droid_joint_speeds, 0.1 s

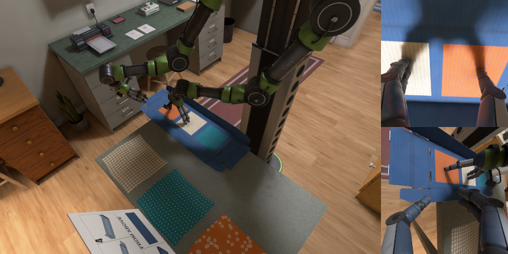R joints 29 26 68 -16 -107 -145, 449 -431 106, -50 50 -70, -7 78 62, 52, tips 0 -35 145, 12 34 147, -12 34 147. L joints -60 18 68 23 -53 141, 331 -278 16, 1 0 -100, 0 -100 0, 126, tips 0 74 146, 12 -76 146, -12 -74 147. Torso joints 718. Base. Camera 823 463 950, -39 -51 -77, -74 67 -7

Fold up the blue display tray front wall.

[0.00, 0.02, -0.04, 0.00, 0.01, 0.00, 0.59, 0.000, 0.000, 0.000, 0.000, 0.000, 0.000, 0.000, 0.000, 0.000, 0.01, 0.02, -0.10, 0.03, 0.06, -0.04, 0.00, 0.000, 0.000, 0.000, 0.000, 0.000, 0.000, 0.000, 0.000, 0.000, -0.001, 0.000, 0.000, 0.00]
